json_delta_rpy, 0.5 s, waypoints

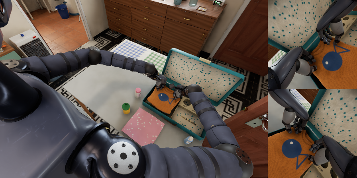R 587 -243 77, -14 9 -99, 93 34 -10, 13, tips 15 32 124, 21 60 125, 4 60 125, -12 57 122, -28 59 110. L 592 -125 77, -14 -8 -99, -91 40 10, 11, tips 15 -33 124, 21 -58 125, 4 -59 125, -13 -56 122, -28 -58 109. Base. Camera 86 -258 765, 47 33 -82, 57 -82 -1

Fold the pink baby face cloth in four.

{"right": {"position": {"x": -20.6, "y": -6.1, "z": 48.9}, "rotation": {"roll": -1.1, "pitch": 0.7, "yaw": -1.2}, "grip": 0.28, "thumb": {"thumb_x": -0.3, "thumb_y": -7.1, "thumb_z": 0.0}, "index": {"index_x": 0.2, "index_y": 8.5, "index_z": 0.2}, "middle": {"middle_x": 0.1, "middle_y": 8.7, "middle_z": 0.2}, "ring": {"ring_x": 0.0, "ring_y": 11.7, "ring_z": -0.5}, "little": {"little_x": 0.5, "little_y": 12.0, "little_z": 0.0}}, "left": {"position": {"x": -21.5, "y": 9.0, "z": 48.7}, "rotation": {"roll": 1.0, "pitch": 0.8, "yaw": 1.4}, "grip": 0.29, "thumb": {"thumb_x": 0.1, "thumb_y": 7.9, "thumb_z": -0.1}, "index": {"index_x": -0.2, "index_y": -10.3, "index_z": -0.1}, "middle": {"middle_x": 0.1, "middle_y": -10.1, "middle_z": 0.0}, "ring": {"ring_x": 0.2, "ring_y": -12.4, "ring_z": -0.1}, "little": {"little_x": 1.1, "little_y": -12.4, "little_z": 0.1}}, "base": {"forward": -0.2, "left": 0.0, "turn_left": 0.0}}
